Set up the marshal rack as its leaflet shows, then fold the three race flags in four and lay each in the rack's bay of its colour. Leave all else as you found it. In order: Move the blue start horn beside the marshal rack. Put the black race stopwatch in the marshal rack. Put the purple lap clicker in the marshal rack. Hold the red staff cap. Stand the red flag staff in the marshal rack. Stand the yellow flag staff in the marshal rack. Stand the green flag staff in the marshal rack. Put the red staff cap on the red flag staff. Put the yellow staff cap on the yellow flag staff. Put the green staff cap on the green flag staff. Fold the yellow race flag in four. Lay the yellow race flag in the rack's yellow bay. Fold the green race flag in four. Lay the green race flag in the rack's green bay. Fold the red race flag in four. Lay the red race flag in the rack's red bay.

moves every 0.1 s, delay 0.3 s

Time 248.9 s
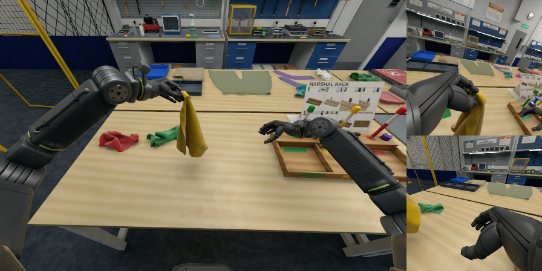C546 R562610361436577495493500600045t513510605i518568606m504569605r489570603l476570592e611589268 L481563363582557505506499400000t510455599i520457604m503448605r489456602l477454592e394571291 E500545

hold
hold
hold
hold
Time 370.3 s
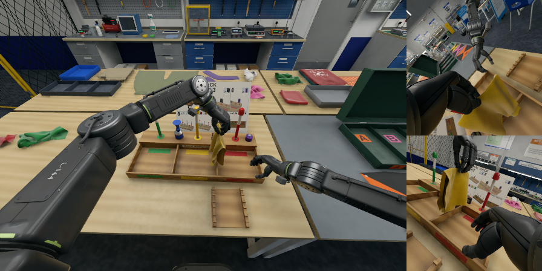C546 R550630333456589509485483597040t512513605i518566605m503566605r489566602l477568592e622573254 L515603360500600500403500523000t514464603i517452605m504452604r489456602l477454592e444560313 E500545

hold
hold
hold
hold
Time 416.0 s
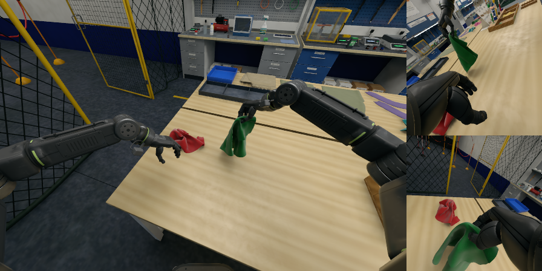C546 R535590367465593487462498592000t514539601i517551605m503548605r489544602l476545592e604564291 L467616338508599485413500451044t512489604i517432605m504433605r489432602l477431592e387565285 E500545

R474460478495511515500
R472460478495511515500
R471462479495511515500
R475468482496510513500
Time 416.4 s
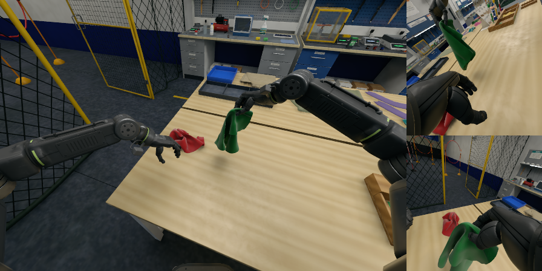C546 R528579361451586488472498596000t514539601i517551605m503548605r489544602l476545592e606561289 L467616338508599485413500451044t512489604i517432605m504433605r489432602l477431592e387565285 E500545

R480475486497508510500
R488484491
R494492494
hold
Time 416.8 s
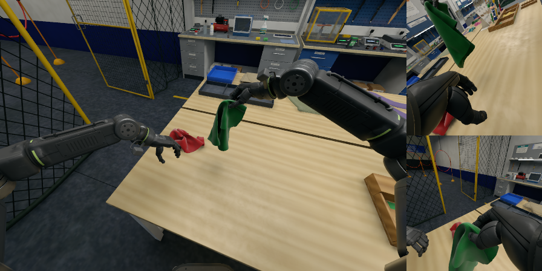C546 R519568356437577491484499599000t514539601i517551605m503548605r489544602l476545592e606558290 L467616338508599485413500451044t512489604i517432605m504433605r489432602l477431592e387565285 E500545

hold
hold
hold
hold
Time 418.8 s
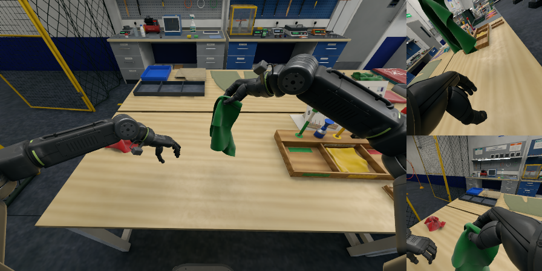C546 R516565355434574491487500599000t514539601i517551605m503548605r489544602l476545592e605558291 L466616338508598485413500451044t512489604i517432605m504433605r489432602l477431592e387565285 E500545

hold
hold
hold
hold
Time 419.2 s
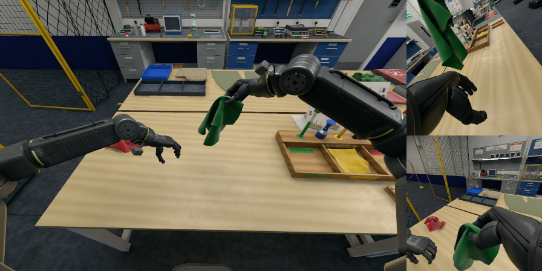C546 R517565354434574491487500599000t514539601i517551605m503548605r489544602l476545592e605558290 L467616338508599485413500451044t512489604i517432605m504433605r489432602l477431592e387565285 E500545

hold
hold
hold
hold
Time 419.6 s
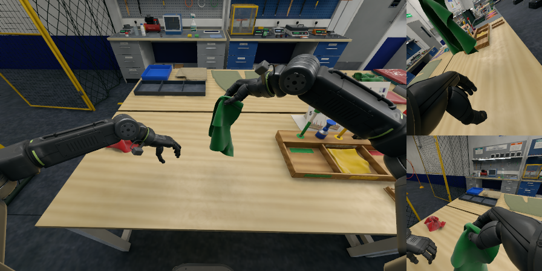C546 R517565354434574491487500599000t514539601i517551605m503548605r489544602l476545592e605558290 L467616338508599485413500451044t512489604i517432605m504433605r489432602l477431592e387565285 E500545

hold
hold
hold
hold
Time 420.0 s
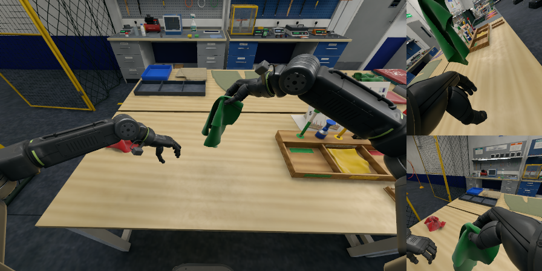C546 R517565354434574491487500599000t514539601i517551605m503548605r489544602l476545592e605558290 L467616338508599485413500451044t512489604i517432605m504433605r489432602l477431592e387565285 E500545

hold
hold
hold
hold
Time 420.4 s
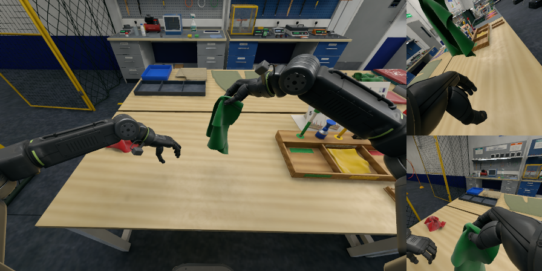C546 R517565354434574491487500599000t514539601i517551605m503548605r489544602l476545592e605558290 L467616338508599485413500451044t512489604i517432605m504433605r489432602l477431592e387565285 E500545

hold
hold
hold
hold
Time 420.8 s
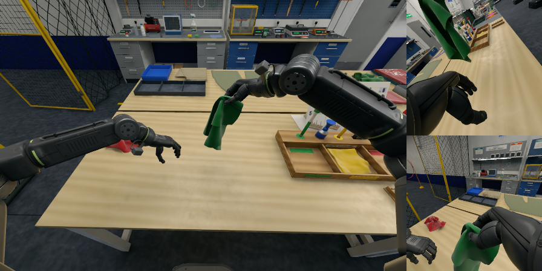C546 R517565354434574491487500599000t514539601i517551605m503548605r489544602l476545592e605558290 L467616338508599485413500451044t512489604i517432605m504433605r489432602l477431592e387565285 E500545

hold
hold
hold
hold
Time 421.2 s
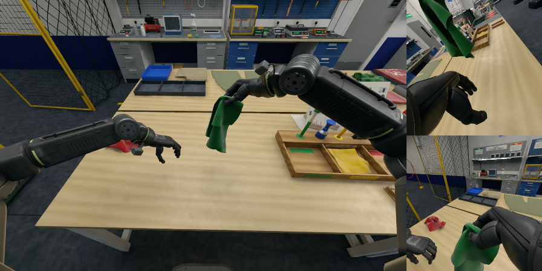C546 R517565354434574491487500599000t514539601i517551605m503548605r489544602l476545592e605558290 L467616338508599485413500451044t512489604i517432605m504433605r489432602l477431592e387565285 E500545

hold
hold
hold
hold
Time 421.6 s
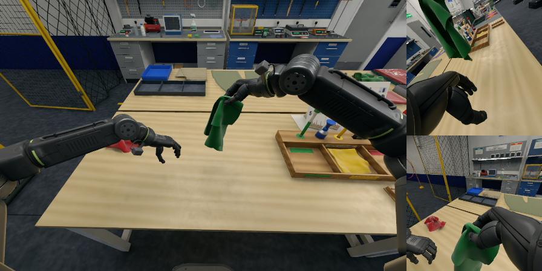C546 R517565354434574491487500599000t514539601i517551605m503548605r489544602l476545592e605558290 L467616338508599485413500451044t512489604i517432605m504433605r489432602l477431592e387565285 E500545

hold
hold
hold
hold
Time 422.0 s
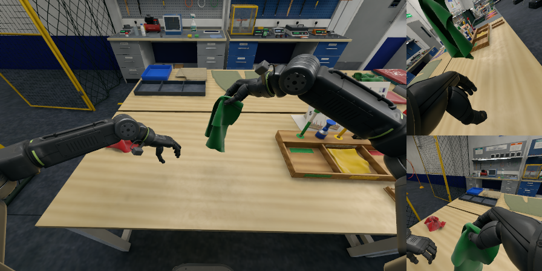C546 R517565354434574491487500599000t514539601i517551605m503548605r489544602l476545592e605558290 L467616338508599485413500451044t512489604i517432605m504433605r489432602l477431592e387565285 E500545

hold
hold
hold
hold
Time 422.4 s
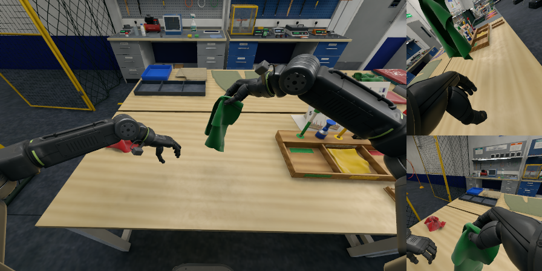C546 R517565354434574491487500599000t514539601i517551605m503548605r489544602l476545592e605558290 L467616338508599485413500451044t512489604i517432605m504433605r489432602l477431592e387565285 E500545

hold
hold
L501499500499497497500t500498500i500501500r500502500l500501500
L501500500497494494500t500493500i500503500m500502500
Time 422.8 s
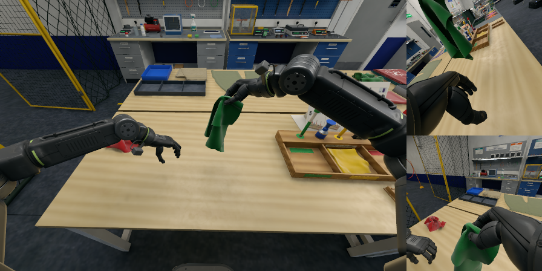C546 R517565354434574491487500599000t514539601i517551605m503548605r489544602l476545592e605558290 L467616338508599485413500451044t512489604i517432605m504433605r489432602l477431592e387565285 E500545

L501499501495490490500t500499500i500502500
L500499501494487488500t500496500i500502500l500501500
L501498501493485486500t500502500
L502499501493484485500
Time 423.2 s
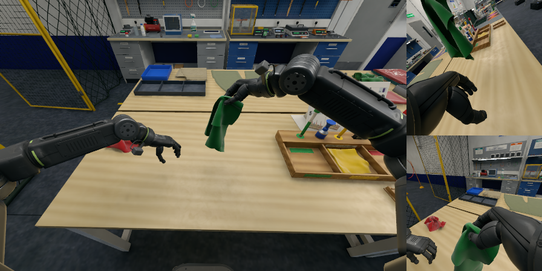C546 R517565354434574491487500599000t514539601i517551605m503548605r489544602l476545592e605558290 L467616338512598484415502448039t513485604i517434605m504434605r489433602l477432592e387566284 E500545

L502499501493483484500
L502499501493483484500
L502499501493483484500
L502499501493483484500i500499500
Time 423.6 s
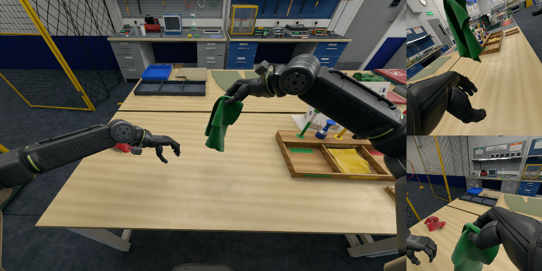C546 R517565354434574491487500599000t514539601i517551605m503548605r489544602l476545592e605558290 L468616339530593480425510435038t512486604i517435605m504435605r489434602l477432592e385568281 E500545

L503499500492484485500
L503500500492484485500
L503499500492484485500
L503500500493483484500
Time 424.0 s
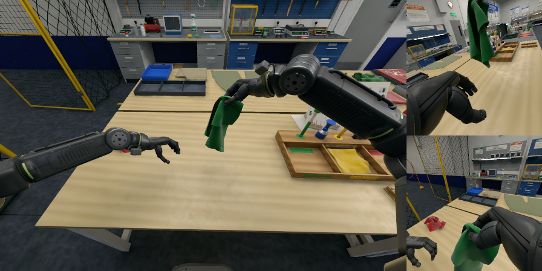C546 R517565354434574491487500599000t514539601i517551605m503548605r489544602l476545592e605558290 L469615340549585480441516421039t512487604i517435605m504435605r489434602l477432592e383570277 E500545

L503500500493483484500
L503501500493483484500
L503501500493483484500
L504501499492484484500e498494500
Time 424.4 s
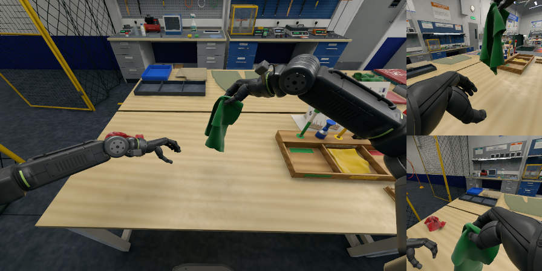C546 R517565354434574491487500599000t514539601i517551605m503548605r489544602l476545592e605558290 L471615340566573483459517410039t512487604i517434605m504435605r489434602l477432592e381572274 E500545

L504500499492484484500e501482508
L504499499493484484500
L504499499493484485500
L504499499493484485500
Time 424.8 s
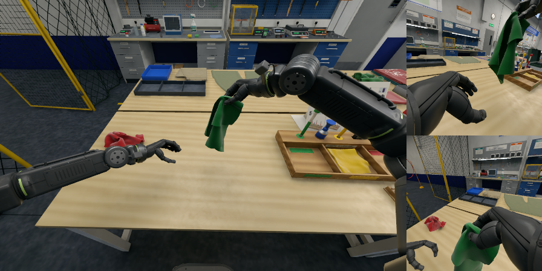C546 R517565354434574491487500599000t514539601i517551605m503548605r489544602l476545592e605558290 L472615341580559491479515403039t512487604i517434605m504435605r489434602l477432592e381571273 E500545

L503499499492483485500
L503500498492483485500
L502501498493486487500
L502501498495489491500
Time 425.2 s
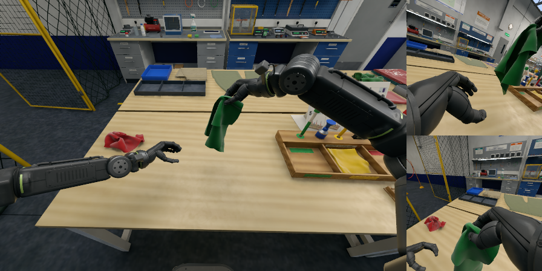C546 R517565354434574491487500599000t514539601i517551605m503548605r489544602l476545592e605558290 L473614341590544502498509400039t512487604i517434605m504435605r489434602l477432592e381565276 E500545

L501501499497493494500
hold
hold
L500499498500500500500
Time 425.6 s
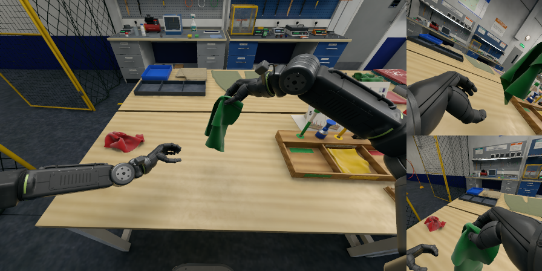C546 R517565354434574491487500599000t514539601i517551605m503548605r489544602l476545592e605558290 L474614342594533513514500401039t512487604i517434605m504435605r489434602l477432592e382567277 E500545

hold
hold
hold
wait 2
L501499500
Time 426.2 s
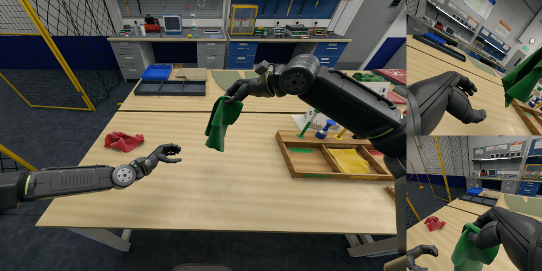C546 R517565354434574491487500599000t514539601i517551605m503548605r489544602l476545592e605558290 L474614342594531515516499401039t512487604i517434605m504435605r489434602l477432592e382567277 E500545

L502499500
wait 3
R500499499500502500500 L505502499501499498500
R500498498500505500500 L510505499501498495500
R500497498500509501500 L515510498502496492500
